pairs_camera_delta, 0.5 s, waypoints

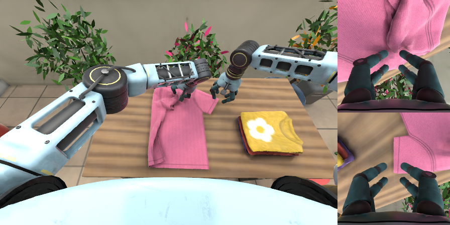R 241 -76 614, 0 49 87, -85 -46 26, 27, tips 18 -22 131, 19 22 131, -19 22 131, -19 -22 131. L 57 -110 675, -23 15 96, -88 -45 -14, 22, tips 19 19 131, 19 -19 131, -19 -19 131, -19 19 131. Base. Head 0 60. Camera 568, 0 -49 -87

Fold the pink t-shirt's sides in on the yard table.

R: position x=+0 y=+0 z=+0 grip=-1 thumb thumb_x=+0 thumb_y=+0 thumb_z=+0 index index_x=+0 index_y=+0 index_z=+0 middle middle_x=+0 middle_y=+0 middle_z=+0 ring ring_x=+0 ring_y=-1 ring_z=+0 | L: position x=+13 y=-3 z=-54 rotation rx=-4.9 ry=+3.5 rz=-7.2 grip=-1 thumb thumb_x=+0 thumb_y=+0 thumb_z=+0 index index_x=+0 index_y=+0 index_z=+0 middle middle_x=+0 middle_y=+0 middle_z=+0 ring ring_x=+0 ring_y=+0 ring_z=+0 | base forward=+0 left=+0 turn_left=+0.0 | head pan=-0.1 tilt=-0.1
